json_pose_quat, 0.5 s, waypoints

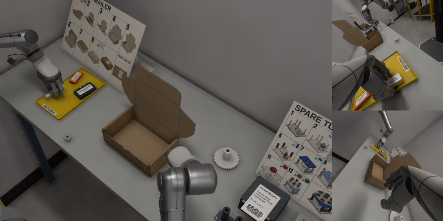R 565 -244 166, 25 9 -96, 34 93 17, 36, tips 14 25 134, 26 76 135, 7 77 135, -11 44 71. L 590 446 25, 1 -1 -100, -8 100 -1, 28, tips 15 -29 134, 26 -73 135, 7 -73 135, -11 -43 71. Base. Camera 61 -630 1202, 49 42 -76, 65 -76 0
{"right": {"position": [0.565, -0.244, 0.166], "rotation": [0.118, 0.181, 0.974, 0.066], "gripper": 0.036, "thumb": [0.014, 0.025, 0.134], "index": [0.026, 0.076, 0.135], "middle": [0.007, 0.077, 0.135], "ring": [-0.011, 0.044, 0.071]}, "left": {"position": [0.590, 0.446, 0.025], "rotation": [0.003, -0.042, 0.999, -0.004], "gripper": 0.028, "thumb": [0.015, -0.029, 0.134], "index": [0.026, -0.073, 0.135], "middle": [0.007, -0.073, 0.135], "ring": [-0.011, -0.043, 0.071]}, "base": [0.000, 0.000, 0.000]}

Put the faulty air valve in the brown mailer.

{"right": {"position": [0.565, -0.243, 0.166], "rotation": [0.118, 0.181, 0.974, 0.065], "middle": [0.007, 0.076, 0.135], "ring": [-0.011, 0.044, 0.070]}, "left": {"position": [0.588, 0.457, 0.024], "rotation": [0.000, -0.041, 0.999, -0.013], "gripper": 0.023, "index": [0.026, -0.065, 0.136], "middle": [0.007, -0.071, 0.136], "ring": [-0.011, -0.044, 0.071]}}
